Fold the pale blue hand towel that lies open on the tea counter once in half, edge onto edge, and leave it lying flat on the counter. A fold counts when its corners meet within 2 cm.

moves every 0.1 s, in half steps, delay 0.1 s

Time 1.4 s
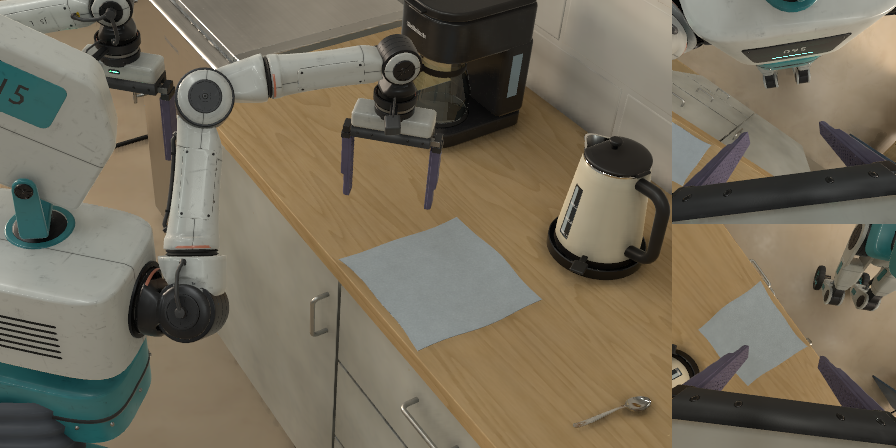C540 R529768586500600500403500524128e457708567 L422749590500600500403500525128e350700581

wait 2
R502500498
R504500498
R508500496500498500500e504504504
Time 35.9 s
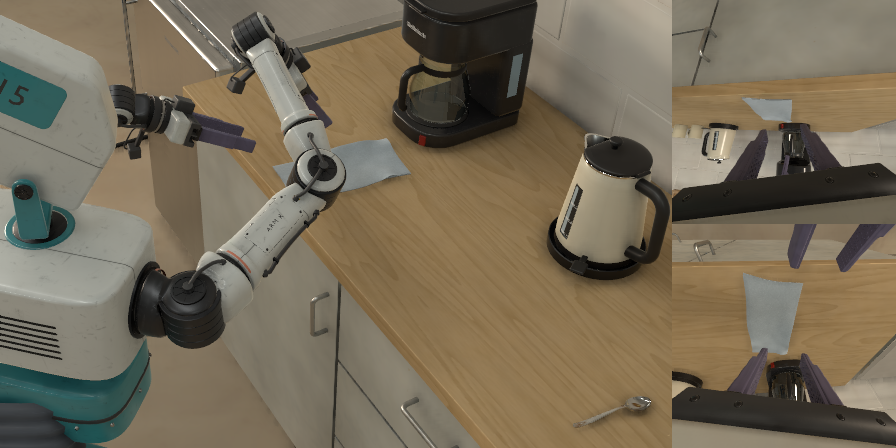C540 R499777664544583535460484590059e499754579 L464790657584546528460518590061e334757623

R496494494 L496498496
hold
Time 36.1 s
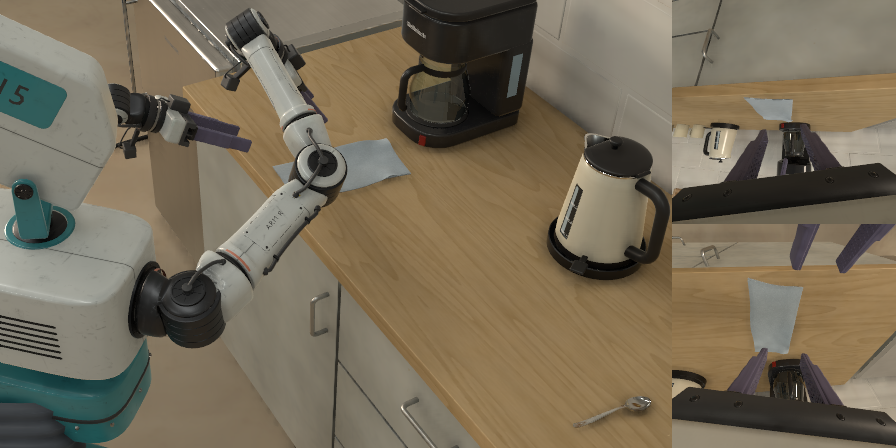C540 R498775662544583535460484590059e500751578 L463789656584546528460518590061e332756623

hold
hold
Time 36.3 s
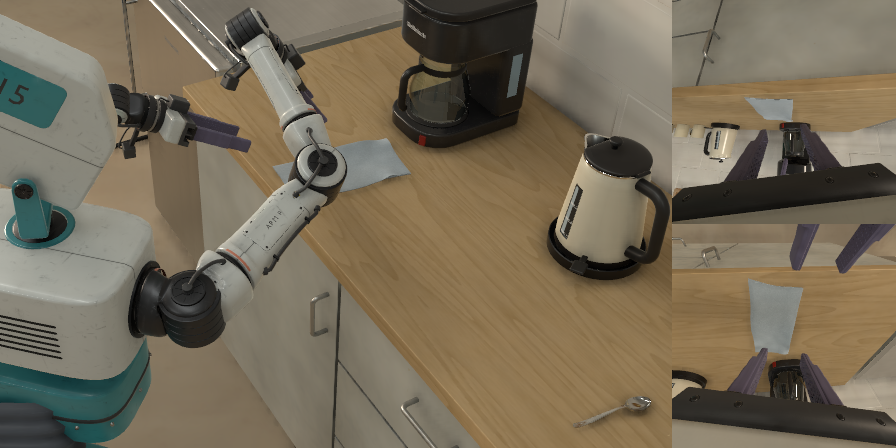C540 R497775662544583534460484590059e500751578 L463789656584546528460518590061e332756623

hold
hold
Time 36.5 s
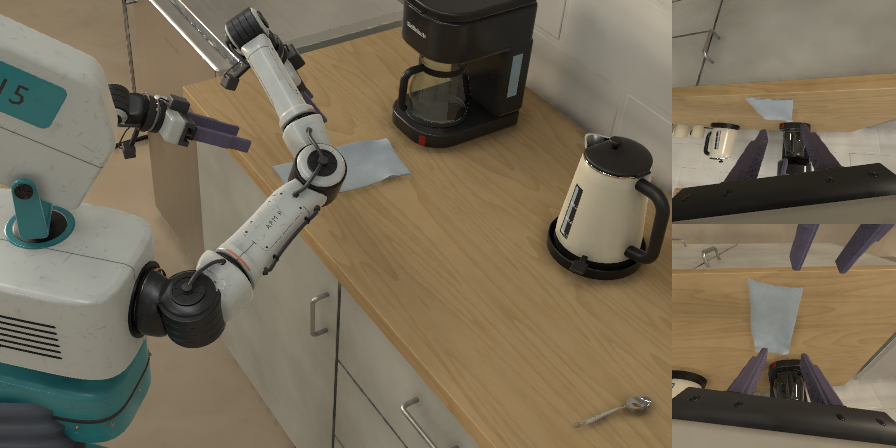C540 R497775661544583534460484590059e499751578 L463789656584546528460518590061e332756623

hold
hold
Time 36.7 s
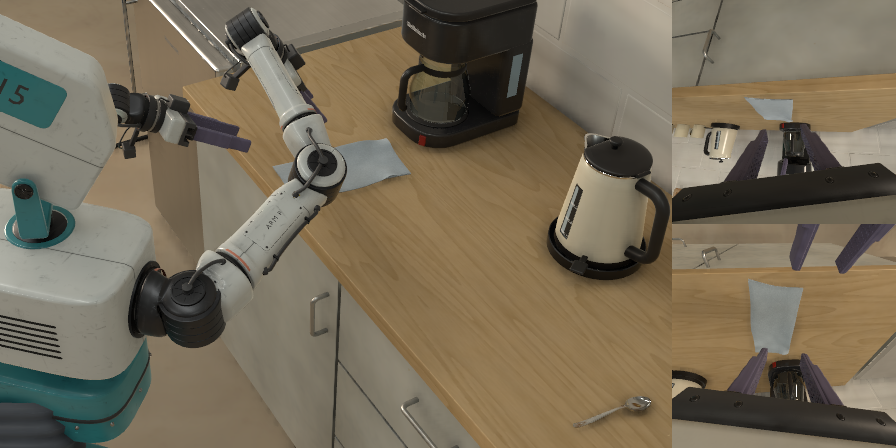C540 R497775662544583534460484590059e499751578 L463789656584546528461518590061e332756623

hold
hold
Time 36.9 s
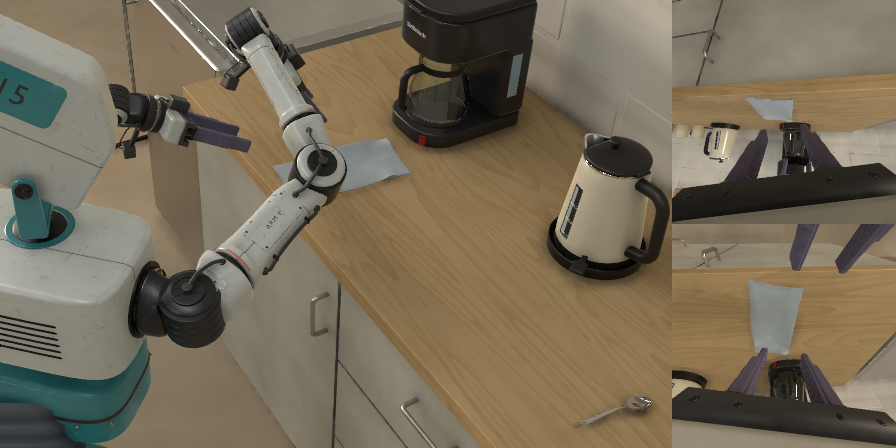C540 R497775662544583534460484590059e499751578 L463789656584546528461518590061e332756623

done
